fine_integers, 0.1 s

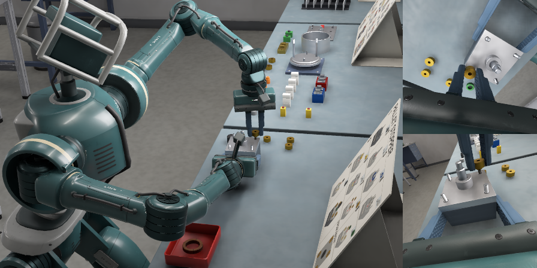R 398 218 28, -5 95 -30, 100 5 0, 84. L 426 281 81, 0 0 -100, -95 -30 0, 20. Base. Camera 798 -1342 943, -28 84 -46, 96 28 -7
39777,21804,2756,-13863,-14564,-10228,8388,42599,28096,8123,25326,-18584,25,2025,0,0,0

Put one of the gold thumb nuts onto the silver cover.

39747,21779,2763,-13846,-14534,-10285,7388,42598,28096,7923,25330,-18588,33,0,-1,-8,0
